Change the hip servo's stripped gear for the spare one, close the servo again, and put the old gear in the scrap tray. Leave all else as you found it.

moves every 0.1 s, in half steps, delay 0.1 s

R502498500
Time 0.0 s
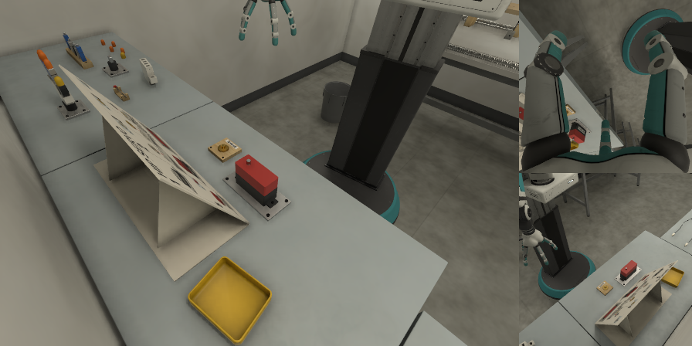C546 R506573477500600500581500441158t500410647i585472647m553573647r447573647l415472647e568429478

Ri502499499l498499499
Ri510497495l490497495
Ri519494490l481494490
Ri518494489l482494489
Ri517495487l483495487
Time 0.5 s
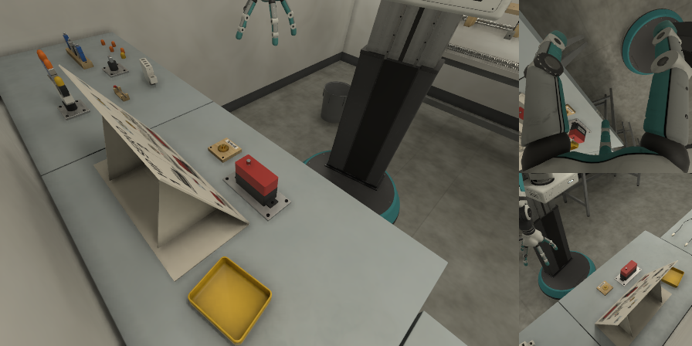C546 R506573477500600500581500441158t500410647i600467640m553573647r447573647l400467640e568429478

Ri509497492l491497492
Ri509497492l491497492
hold
Ri504499496l496499496
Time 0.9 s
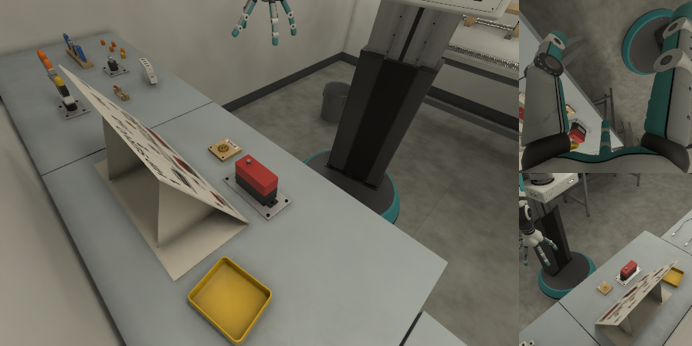C546 R506573477500600500581500441158t500410647i611464631m553573647r447573647l389464631e568429478

Ri501500499l499500499 B503500500
B509500500
R500500500 B519500500
B528500500
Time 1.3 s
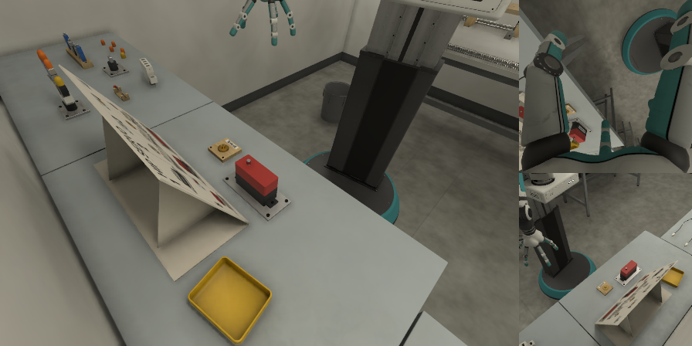C546 R505573475500600500581500441158t500410647i613464629m553573647r447573647l387464629e567429476

B536500501
B541500501
B546500501
B548500501
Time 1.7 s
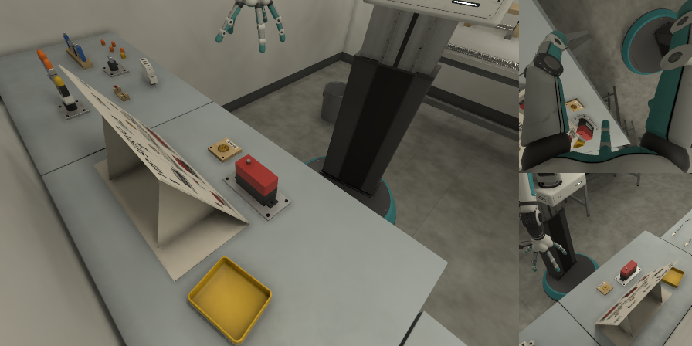C546 R495573462500600500581500441158t500410647i613464629m553573647r447573647l387464629e558429464

B549500500
B548500500
B545500501
B540500501
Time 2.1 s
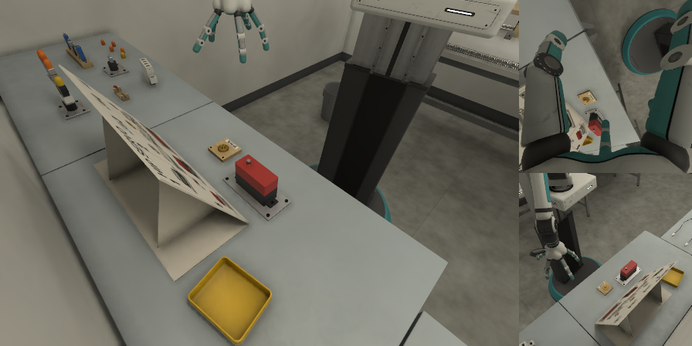C546 R482573444500600500581500441158t500410647i613464629m553573647r447573647l387464629e545429447

B533500500
B525500500
B517500500
B508500500
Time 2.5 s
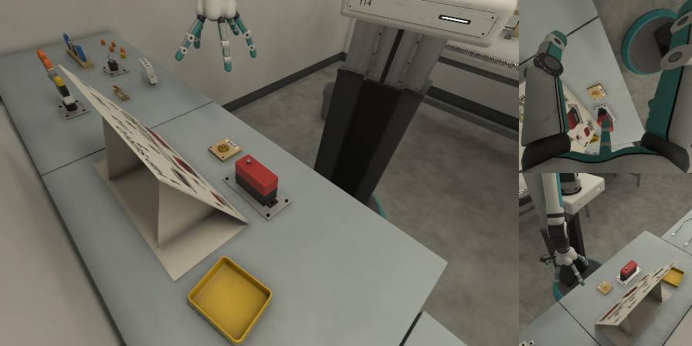C546 R474573433500600500581500441158t500410647i613464629m553573647r447573647l387464629e537429435

hold
hold
R505500487500508500500t500503500m498498500r502498500
R508504470500518500500t500506500m496495500r504495500
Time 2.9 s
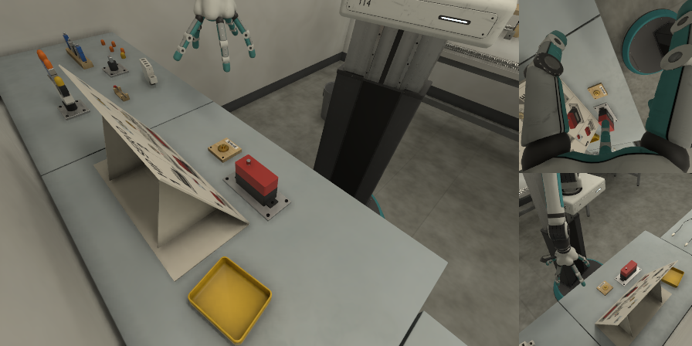C546 R474573432500600500580500441158t500410647i613464629m553573647r447573647l387464629e536429433

R511506465500520500500t500509500m495493500r505493500
R512506467500522500500t500510500m495492500r505492500
R514506467500522500500t500509500m494492500r506492500
R515508466500522500500t500507500m494492500r506492500
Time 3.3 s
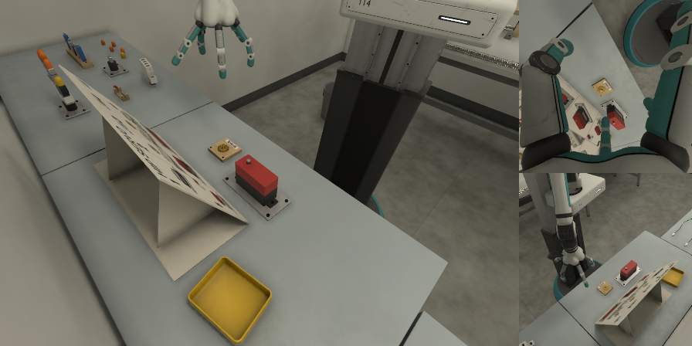C546 R476575424500600500570500428141t500422647i613464629m546563647r454563647l387464629e536429430

R515510464500524500500t500505500m494491500r506491500
R514512460500526500500t500505500m494491500r506491500
R516512458498528500500t500506500m494491500r506491500
R517510456498530500500t500507500m493491500r507491500
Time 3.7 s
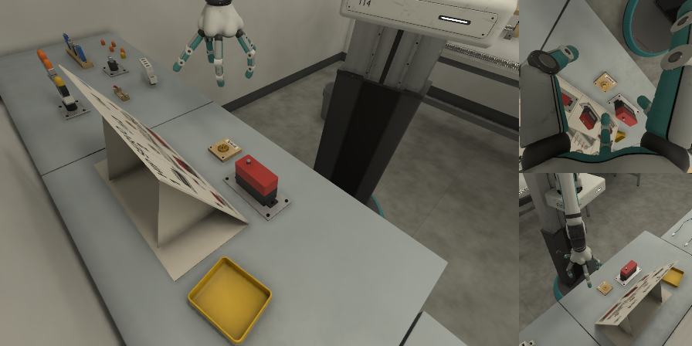C546 R479577416500600501555500416118t500430647i613464629m539553647r461553647l387464629e535430426

R519510455500532500500t500508500m493491500r507491500
R519510453500532500500t500508500m493491500r507491500
R520510449498534500500t500508500m497496500r503496500
R520512447498534500500t500508500m497496500r503496500
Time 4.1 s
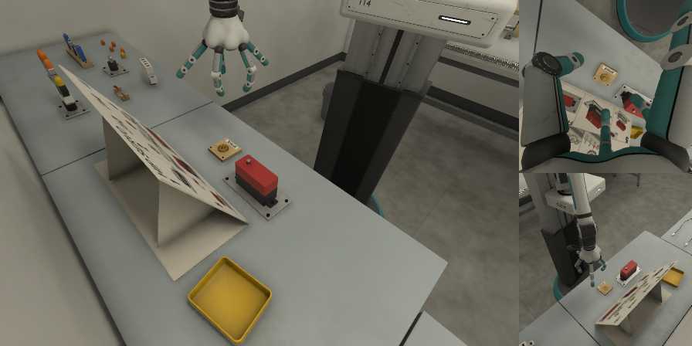C546 R483580405500600500532500405094t500440647i613464629m531542647r469542647l387464629e535431420

R522514447500536500500t500508500
R522514447500536500500t500505500
R522512447498536500500t500505500
R522510448498536500500t500503499m498497499r502497499
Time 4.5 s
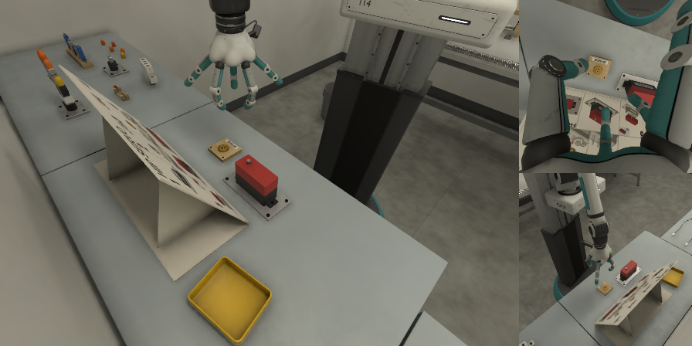C546 R487583393500600500505500400084t500448647i613464629m529540647r471540647l387464629e535433413

R522510448500536500500t500508498i496501503m495493498r505493498l504501503
R520512447500536500500t500501500i500499500m499499500r501499500l500499500
R518512447498534500500t500500501i501499499m502502501r499502501l499499499
R516510448498532500500t500498501
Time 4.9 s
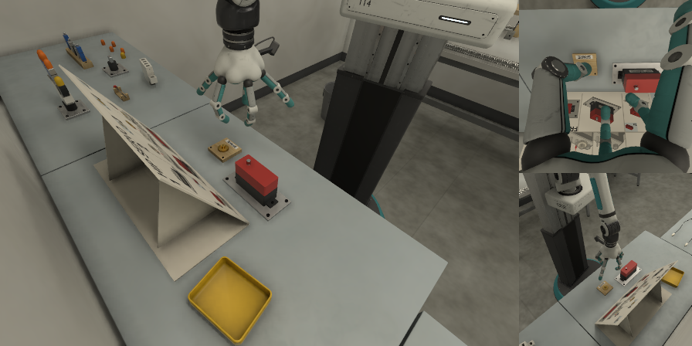C546 R492586380500600501477501403075t500453646i612463630m526536646r474536646l388463630e536435406

R517508454500532500500m501502500
R516508458500530500500r499501500
R514508458498528500500
R512510461498526500500
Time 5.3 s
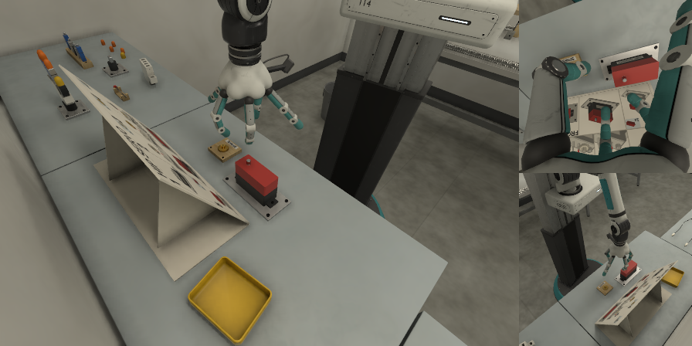C546 R495588370500600501454501411080t500452647i613463629m528539647r472539647l387463629e536437400

R511508465498524500500
R512506467498524500500
R512506469500522498500
R512506469500522498500
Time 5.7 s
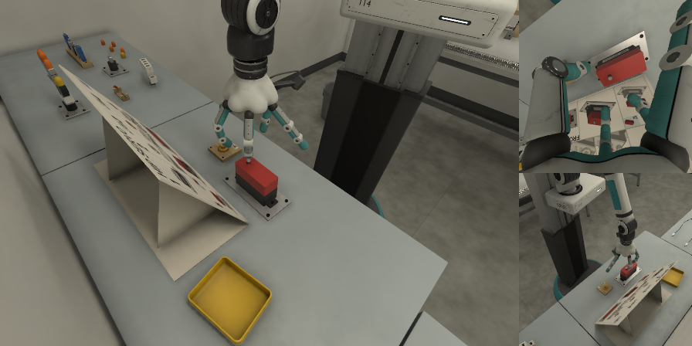C546 R497590361500600500438500421080t500452647i613463629m528539647r472539647l387463629e537439395

R512504469498522500500
R511504473498518500500
R507502484500510500500
hold
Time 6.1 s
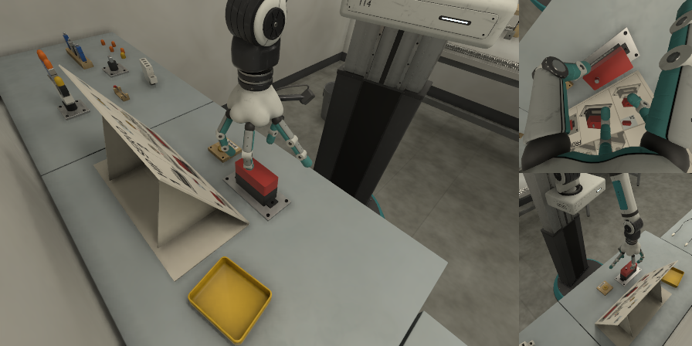C546 R500592355500600500427500431080t500452647i613463629m528539647r472539647l387463629e538441391

hold
hold
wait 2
R498498502
hold
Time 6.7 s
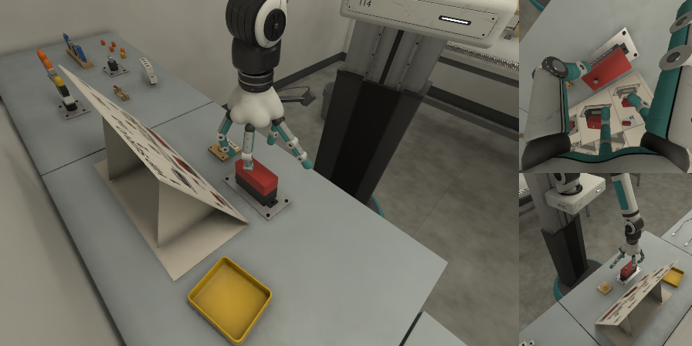C546 R500592354500600500427500432080t500452647i613463629m528539647r472539647l387463629e538442390

R501498504
hold
hold
R500508502t500502500m499498500r501498500
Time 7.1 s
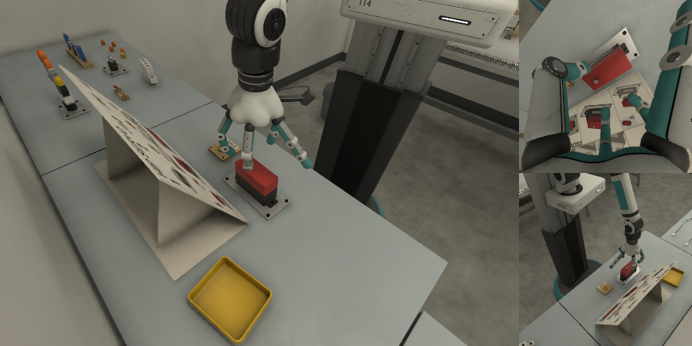C546 R500592355500600500427500432080t500452647i613463629m528539647r472539647l387463629e538442390

R500520502t500505500m497496500r503495500
R502528502t500505500m497496500
R502532500t500506500m497496500r504495500
R502534500t500504499r502497499
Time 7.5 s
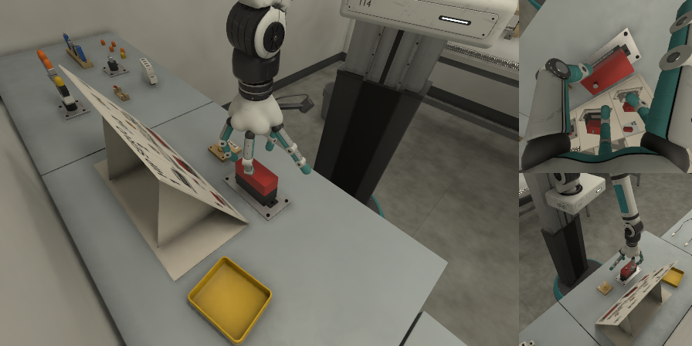C546 R500597355500600500427500432071t500457647i613463629m525535647r474535647l387463629e537444389

R502536502t500512497i498501502m494491498r507491497l502501502
R502534502t500501500i500501500m500499500r501499500l500501500
R502532502m501500500
R502526502i501500499l499500499
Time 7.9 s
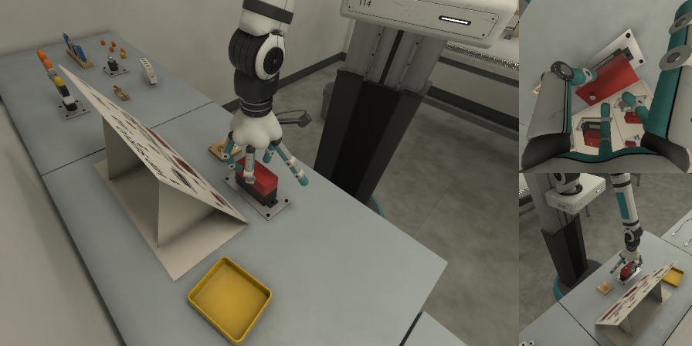C546 R500605354500600500427500432058t500463646i612464630m522531646r478530646l388464630e533450385

R503522504
R503512504m500501500
hold
hold
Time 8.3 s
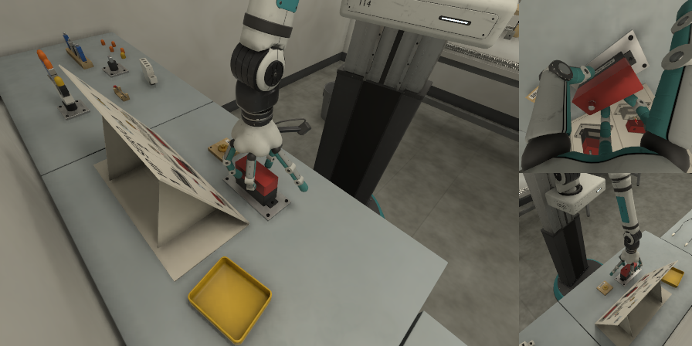C546 R501609354500600500427500432063t500460647i613464629m524532646r477532647l387464629e532454383

Rt500502500m499499500r501498500
Rt500505500m498497500r503496500
Rr503496500
Rt500505500m498497500r503496500
Rt500505500m498497500r503496500
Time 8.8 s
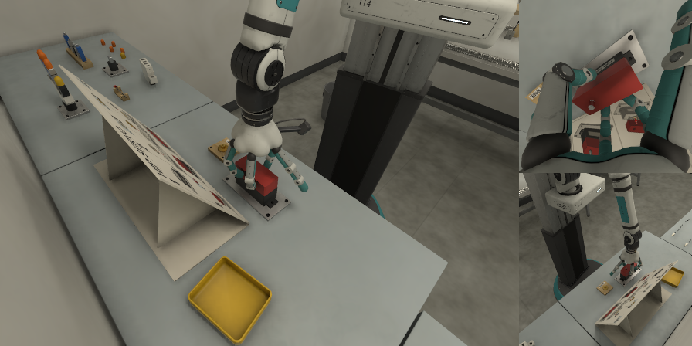C546 R501609354500600500427500432055t500465647i613464629m522530646r479529647l387464629e532454383

Rt500505500m498497500r500500499
Rt500505500m498497500r500500499
Rt500505500m497496500
Rt500505498i499500501m497496499r504494499l501500501
Rt500514493i495501504m492489495r510486495l505501504
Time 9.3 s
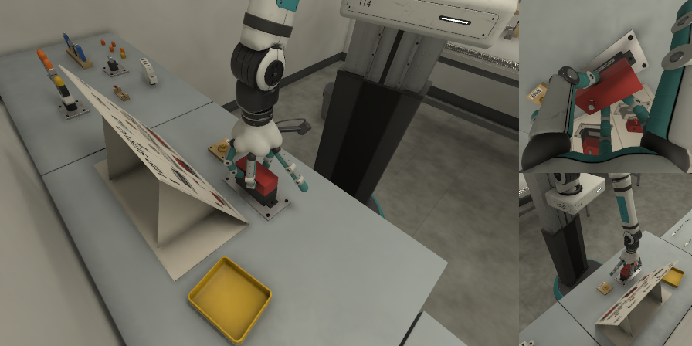C546 R501609354500600500427500432049t500471647i613464629m520528647r479529647l387464629e532453384

Rt500523487i494502505m487482490r514480490l506502505
Rt500524486i494502505m487481489r514479489l506502505
Rt500525486i494502505m487480489r514479488l506502505
Ri494502505l506502505
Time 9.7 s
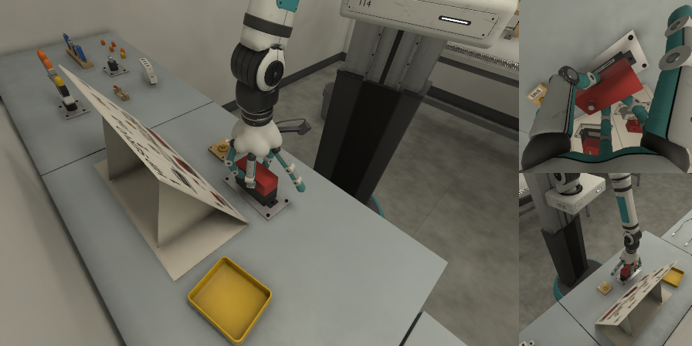C546 R501609354500600500427500432045t500473646i606466635m518526646r482526646l394466635e532454383

Ri494502504l506502504
Ri494502504l506502504
Ri493502504r513479489l507502504
Ri493502504l507502504
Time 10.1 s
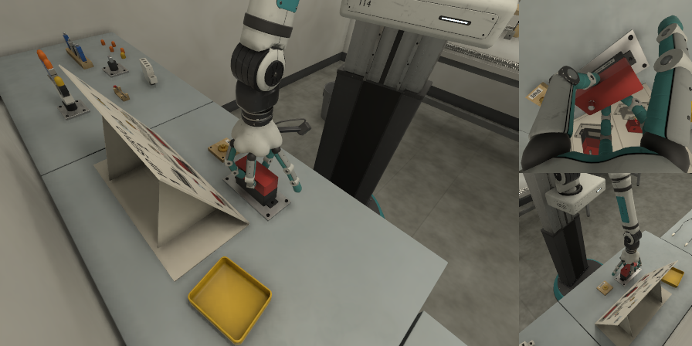C546 R501609354500600500427500432045t500473646i599468640m518526646r482526646l401468640e532454383

R500496502i493502504l507502504
R500494502i494502503l506502503
R500492502
R500490502
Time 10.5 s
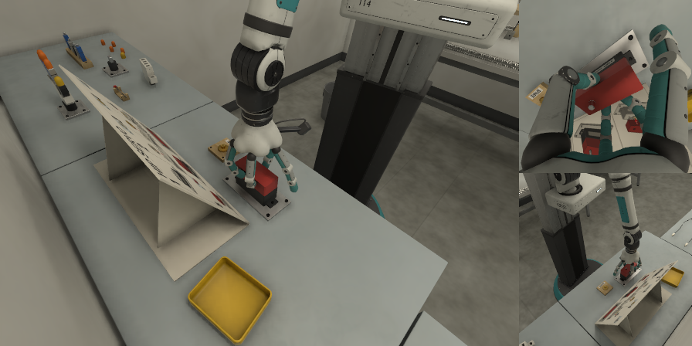C546 R501609354500600500427500432045t500473646i591470644m518526646r482526646l409470644e532454383

R500486502
R500486502m489480490r512478489
R500488502
R500488502
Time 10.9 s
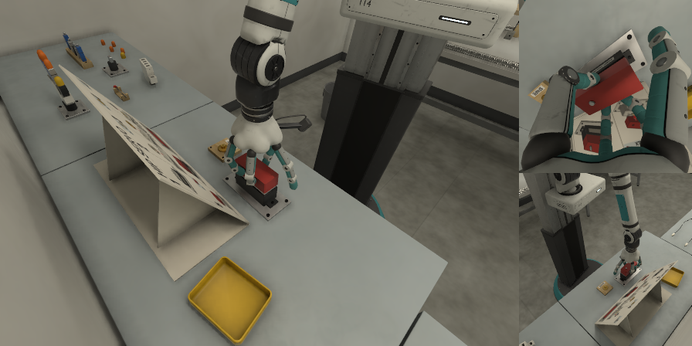C546 R501606354500600500427500432045t500472646i590471645m518526646r482526646l410471645e532452384

R500484502
R500480500
R500478500
R500478502
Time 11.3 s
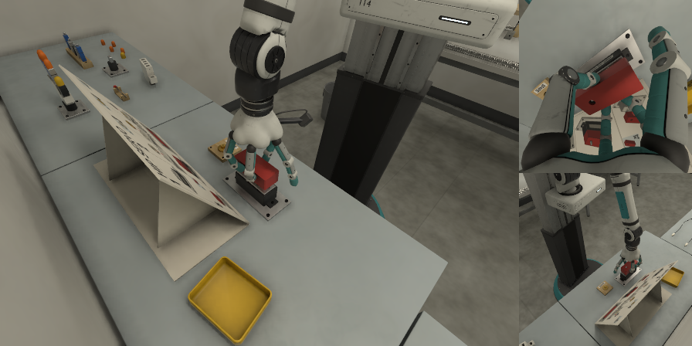C546 R500603354500600500427500432045t500472646i590471645m518526646r482526646l410471645e534450385

R500476502
R500474502
R500474502
R500478502
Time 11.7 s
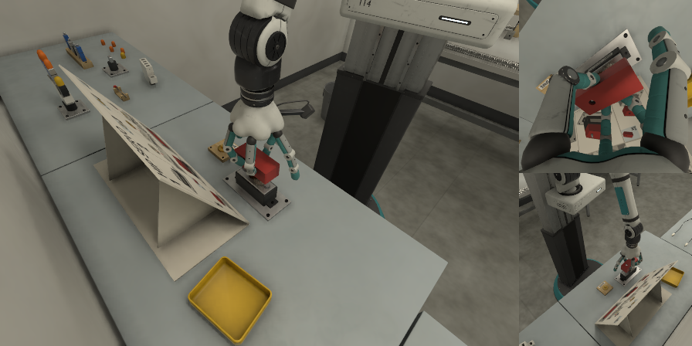C546 R500598354500600500427500432045t500472646i590471645m518526646r482526646l410471645e536446387

R501482504m489479489r511478489
R501486504
R500490502
hold
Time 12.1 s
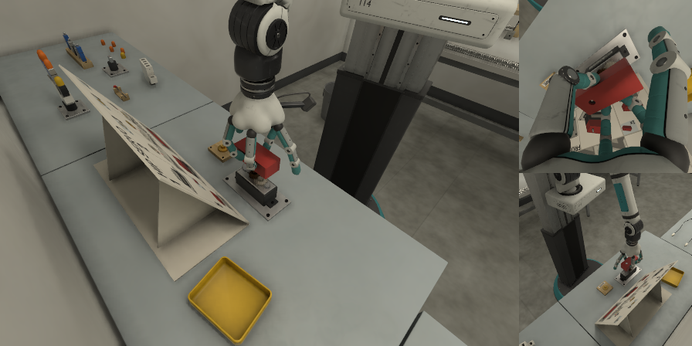C546 R501595354500600500427500432045t500472646i590471645m518526646r482526646l410471645e537443389

hold
hold
R508498498
R519496492
R526496486
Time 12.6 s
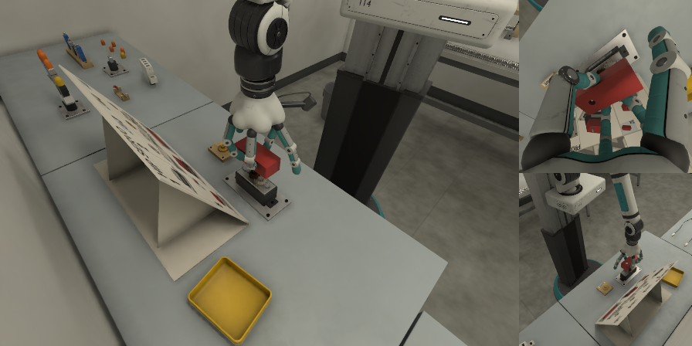C546 R501594354500600500427500432045t500472646i590471645m518526646r482526646l410471645e538443389

R529496484
R537496480m490479490r510477489
R542496477
R548498474
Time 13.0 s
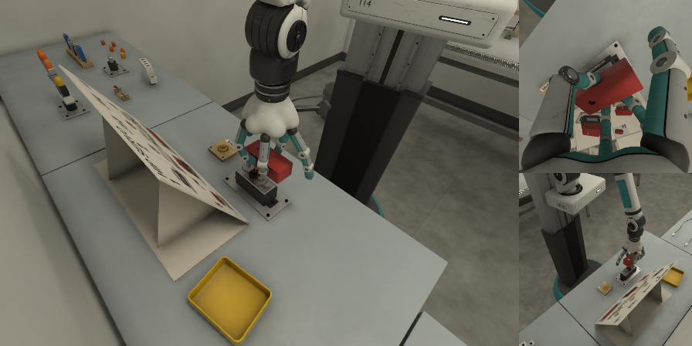C546 R508594350500600500427500432045t500472646i590471645m518526646r482526646l410471645e542442386

R551500469
R557502468
R561504469
R567510468
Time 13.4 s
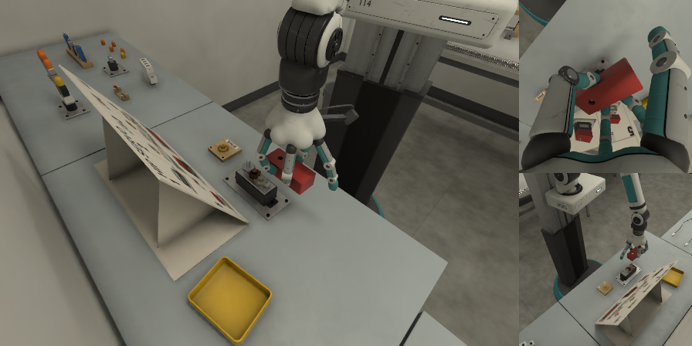C546 R519594343500600500427500432045t500472646i590471645m518526646r481526646l410471645e548442382

R569516467
R565526470
R554536475
R537546482m491478490
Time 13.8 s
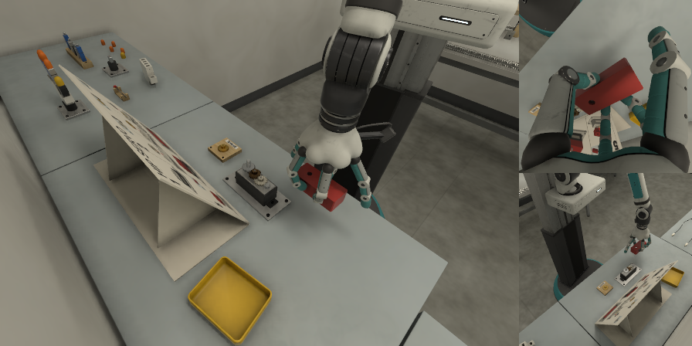C546 R534598335500600501427500432045t500472646i590471645m518526646r481526646l410471645e555444375

R522550489
R511550496
R504546499
R502538502
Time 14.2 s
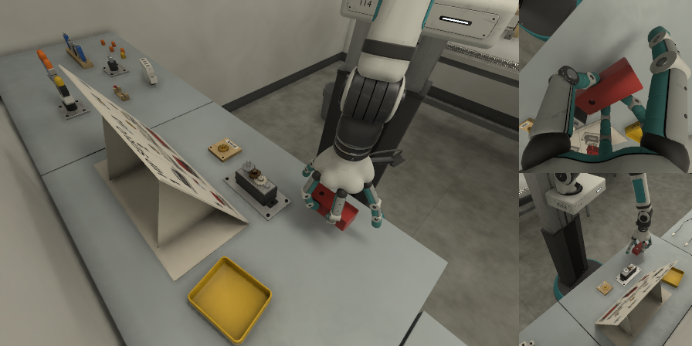C546 R540610332500600501427500432044t500472646i590471645m518525646r482525646l410471645e556452367

R500530502
R500524502
R500518502
R500512500
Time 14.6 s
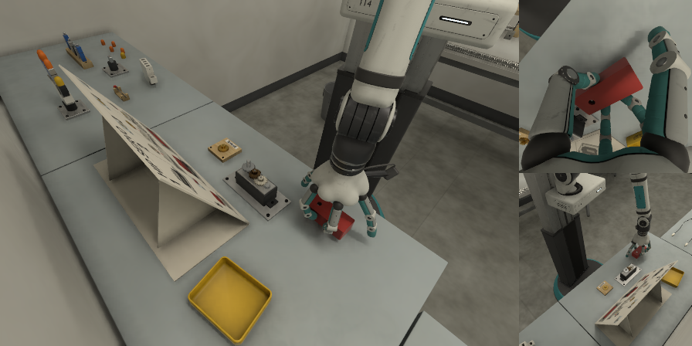C546 R540617332500600500427500432044t500472646i590471645m518525646r482525646l410471645e554459363

R500508502
R498506502
R498504500
hold
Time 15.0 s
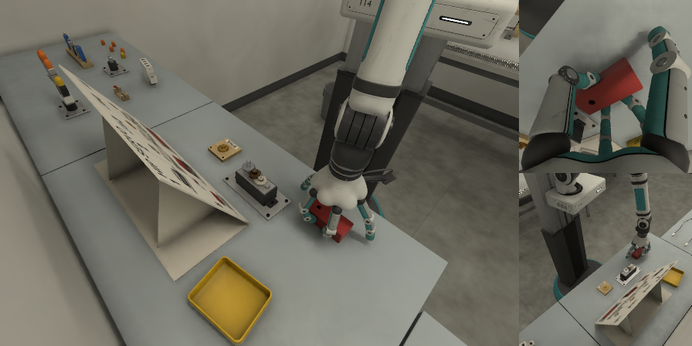C546 R540620331500600500427500432044t500472646i590471645m518525646r482525646l410471645e554461362

hold
hold
Rt500514494m495489495r505488495
Rt500501500m500499500r500499500
Rt500499500m500501500r500501500
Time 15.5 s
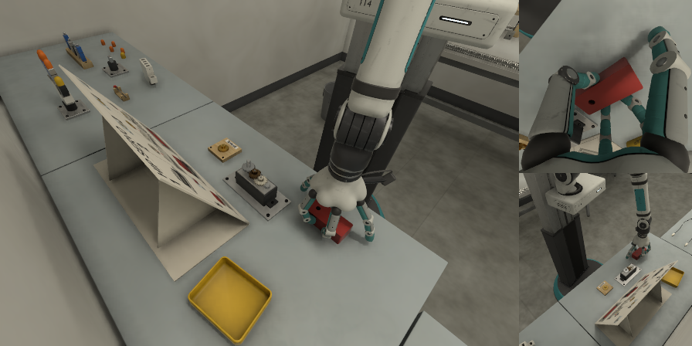C546 R540620331500600500427500432045t500471646i590471645m518526646r482526646l410471645e554461362

Rm501501500r500501500
Rt500500499r499500500
Rt500500499r499500499
Rt500496500i501500499m503503500r497503500l499500499
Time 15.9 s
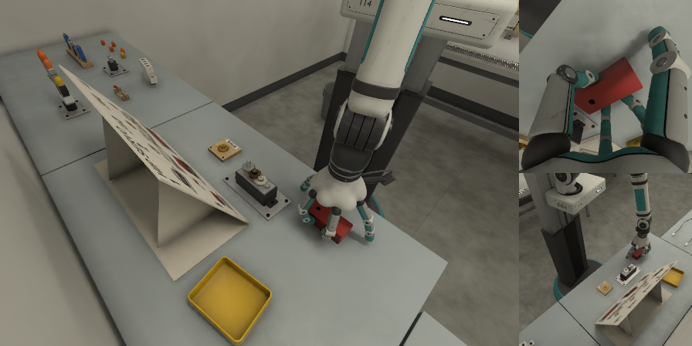C546 R540620331500600500427500432049t500469646i590471645m519527646r481527647l410471645e554461362

Rt500491500i512496493m505506500r495506500l488496493
Ri516495490m504505500r496504500l484495490
Rt500496500i514495491m502502500r499502500l486495491
Ri510497493l490497493
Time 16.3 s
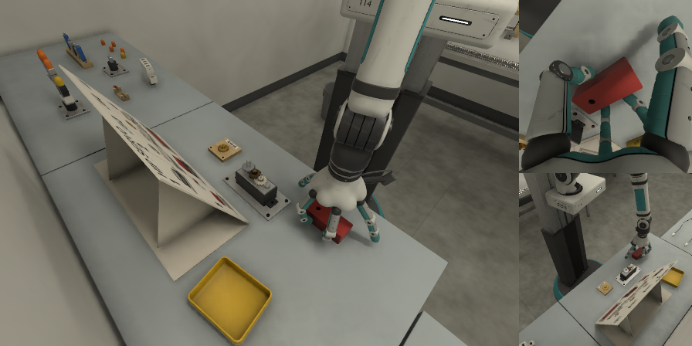C546 R540620331500600500427500432063t500461646i602467638m523532646r477532646l398467638e554461362

Ri507498494m500499500l493498494
Ri506498495l494498495
hold
hold
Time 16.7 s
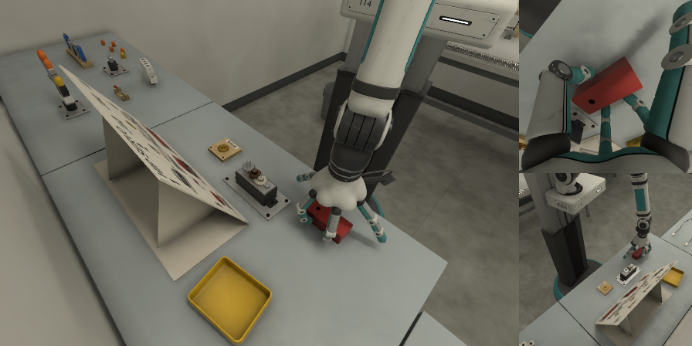C546 R540620331500600500427500432063t500461646i611464630m523532646r477532647l389464630e554461362

R501488504
R499476504
R498468502
R500466502
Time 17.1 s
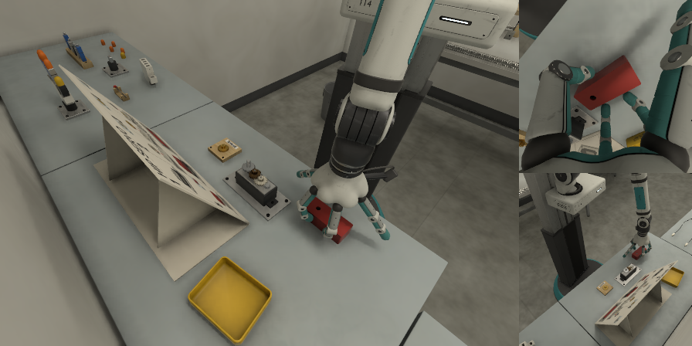C546 R540617331500600500427500432063t500461646i613463629m523532646r477532647l387463629e554459363

R500460502
R499454504t500501500m499499500r501499500
R491448506t500505500m497497500r503496500
R484444510t500508500m495494500r505493500
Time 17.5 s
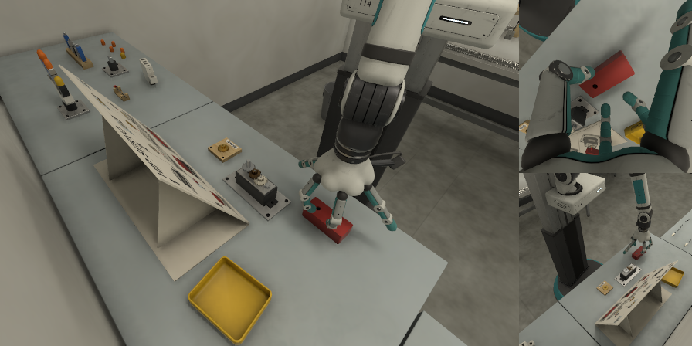C546 R540608332500600500427500432061t500461646i613463629m523531646r478531647l387463629e556452367

R471448518t500510500m494492500r506491500
R459456529t500511500m493491500r506491500
R444466536t500503499m499498499r501497499
R435474540t500511495i497501503m494492496r506491496l503501503
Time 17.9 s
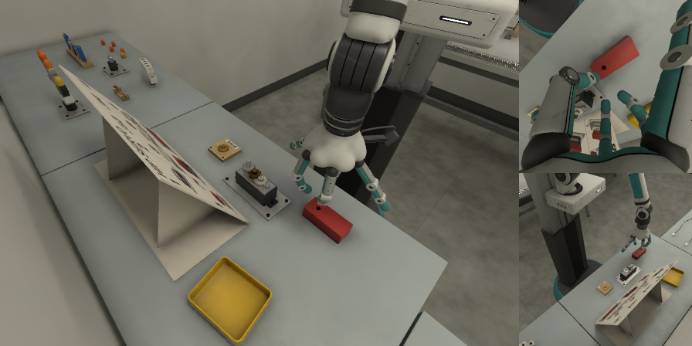C546 R533598336500600500427500432038t500474647i613463629m516522647r484522647l387463629e555444375

R432484545t500502500i500500499m499498500r502498500l500500499
R432488547t500501501r502498501
R436492546t500498503m500500502
R439494541t500507497i501500499m496494497r504494497l499500499
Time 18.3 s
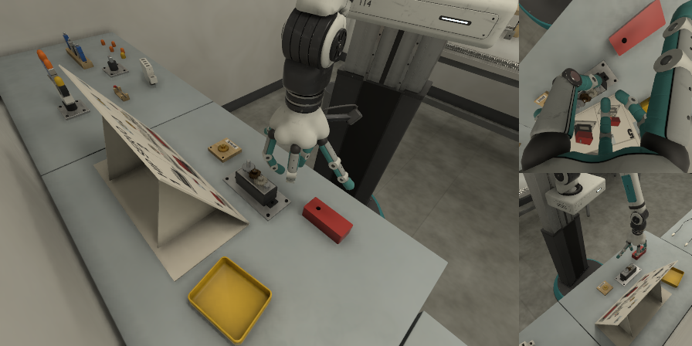C546 R518594345500600500427500432031t500477646i610464632m515520646r486519646l390464632e547441382

R443496538t500500501i504499497m500500501r500500501l496499497
R448496537i502499498m500500501r499501501l498499498
R454498536t500497502i504499496l496499496
R458502533i502499498l498499498
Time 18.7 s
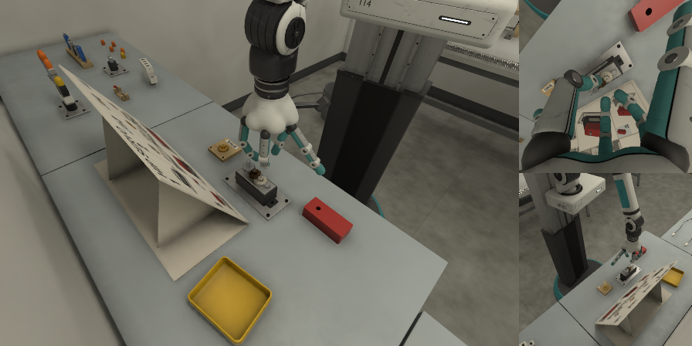C546 R505594354500600500427500432029t500477647i611464631m514519647r487518646l389464631e541442388

R465506528
R470508523
R479512517
R488516511
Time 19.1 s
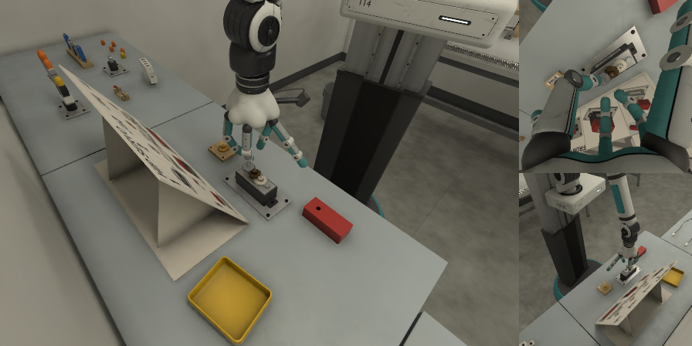C546 R498595359500600500427500432029t500477647i613463629m514518647r487518647l387463629e536443391

R495516505
R498512502
R500506502
hold
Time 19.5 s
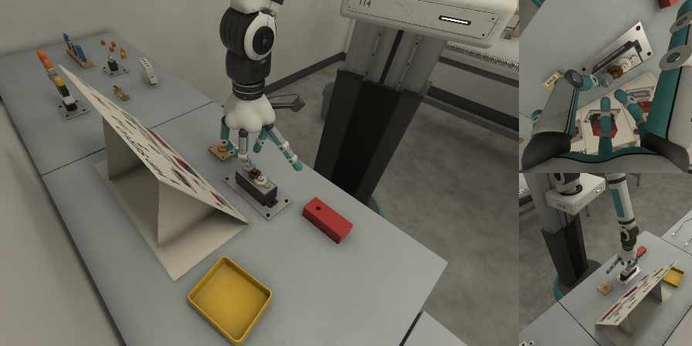C546 R497599360500600500427500432029t500477647i613463629m514518647r487518647l387463629e533446390

hold
R500508502t500502500m499499500r501499500
R502516502t500505500m497496500r503496500
R500520500t500507497i499500501m496495498r504495498l501500501
